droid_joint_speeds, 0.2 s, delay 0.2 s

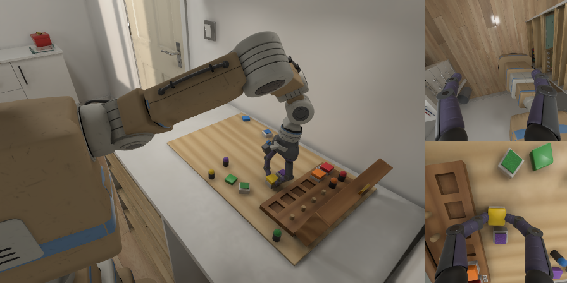R joints 44 129 -89 88 -56 38 53, -7 -661 38, 1 17 -98, 100 7 2, 25, tips 0 -20 145, 0 21 146. L joints 143 9 -146 68 -73 62 -139, 453 280 249, 0 0 -100, 0 -100 0, 126, tips 0 75 146, 0 -74 147. Torso joints 466. Base. Camera -452 -269 577, 75 -32 -58, -40 -92 -1

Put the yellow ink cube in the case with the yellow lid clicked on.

[0.03, -0.02, -0.04, 0.00, 0.02, -0.03, 0.01, 0.92, 0.000, 0.000, 0.000, 0.000, 0.000, 0.000, 0.00, 0.00, 0.00, 0.00, 0.00, 0.00, 0.00, 0.00, 0.000, 0.000, 0.000, 0.000, 0.000, 0.000, 0.000, 0.000, 0.000, 0.00]
